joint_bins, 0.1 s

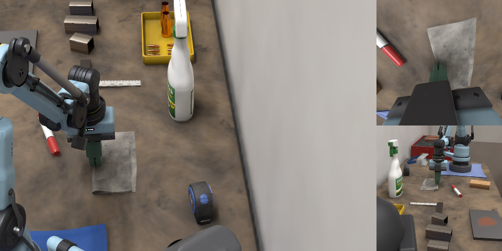R joints -23 23 147 0 90 -24, 311 130 17, 0 0 -100, 73 -69 0, 2. Camera -246 -601 971, 55 47 -69, 65 -76 1

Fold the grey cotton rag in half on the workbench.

127 127 129 128 128 129 72
